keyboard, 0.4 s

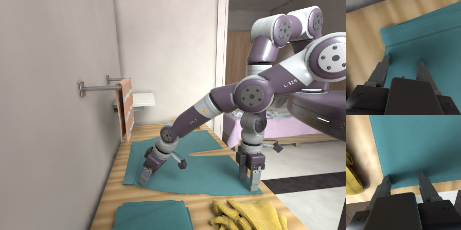R 259 410 575, 1 100 0, -15 0 99, 60. L -107 410 620, -45 87 21, 42 0 91, 60. Base. Camera 1212, -1 26 96, 100 3 0

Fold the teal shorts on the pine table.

R> f4 L> f5
